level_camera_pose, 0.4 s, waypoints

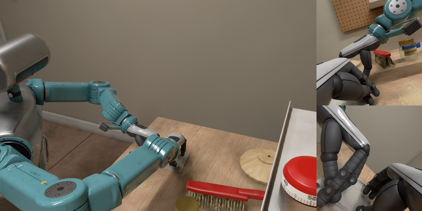R 29 617 775, 14 94 31, 38 -34 86, 26, tips 17 26 124, 21 66 126, 4 67 125. L -48 621 761, 19 80 -57, -90 37 22, 0, tips 14 -60 119, 23 -47 125, 5 -41 122. Camera 642, -2 48 88, 100 5 0
R507654444514594531538466586026t500500500i500500500m500500500 L488655440519580443410537522000t500500500i500500500m500500500

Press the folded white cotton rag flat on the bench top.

R509655444514594531538466586027t496499500 L488656440519580443410537522000t502504502i498508497m500498501
